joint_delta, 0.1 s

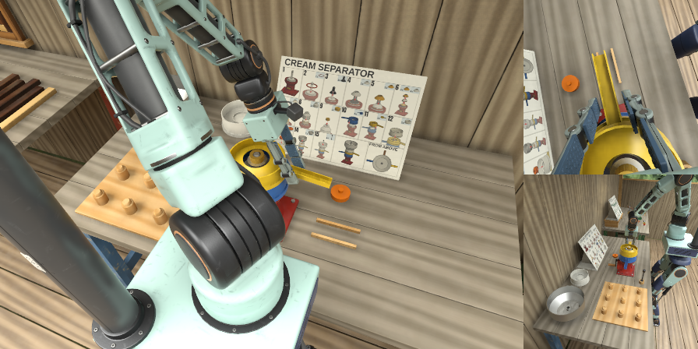R joints -65 36 -50 129 10 35 100, 373 30 205, 0 -38 -93, -100 0 0, 40. Torso joints 408. Base. Camera -175 -155 815, 61 30 -73, 37 -92 -7

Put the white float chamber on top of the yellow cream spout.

R492491491500494508502500 B500500500
